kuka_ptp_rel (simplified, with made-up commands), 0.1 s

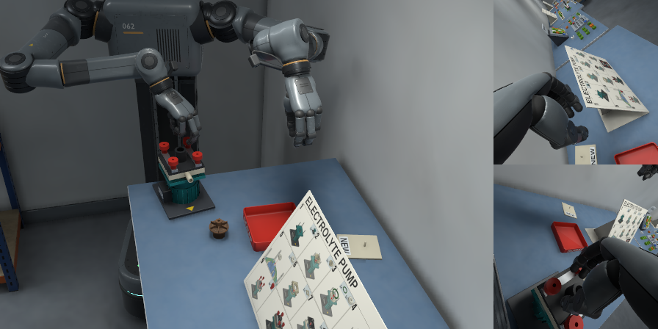R joints 71 41 -73 132 49 -71 57, 399 110 204, -1 -1 -100, 62 78 -2, 41, tips 17 18 123, 26 75 124, 6 76 124, -13 40 66. L joints 57 74 -33 94 62 -86 47, 655 396 367, -1 0 -100, -94 -34 1, 24, tips 17 -26 124, 25 -67 124, 6 -67 124, -13 -41 66. Torso joints 682. Base. Camera 1760 263 1066, -82 1 -58, 0 100 2

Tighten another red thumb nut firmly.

R: PTP_REL {A1 1.85, A2 1.49, A3 0.56, A4 -2.77, A5 10.20, A6 4.84, A7 -14.39}
R: GRIP(40.9)
L: PTP_REL {A1 0.21, A2 -0.11, A3 -0.07, A4 -0.09, A5 -0.03, A6 -0.15, A7 -0.02}
SET_torso({t1 -0.9})
